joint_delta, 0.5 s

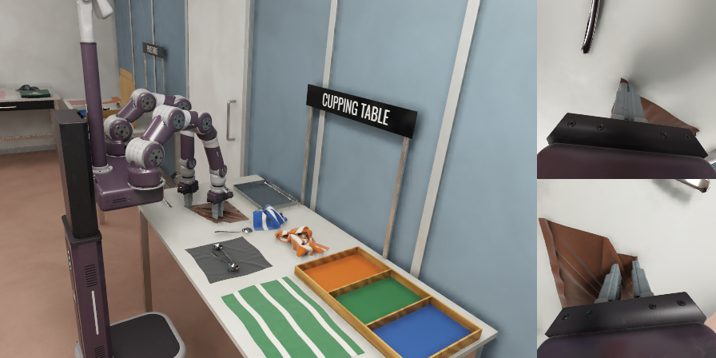R joints -25 48 43 68 0 21 -87, 431 -14 34, 0 0 -100, -93 -37 0, 22. L joints 0 45 43 91 15 0 -86, 369 190 13, 0 0 -100, 94 33 0, 2. Torso joints 805. Base. Camera -324 -1560 885, 52 78 -36, 84 -53 6

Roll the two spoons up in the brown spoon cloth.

R505507503498499493545503 L500505497501500498500498 B500500500
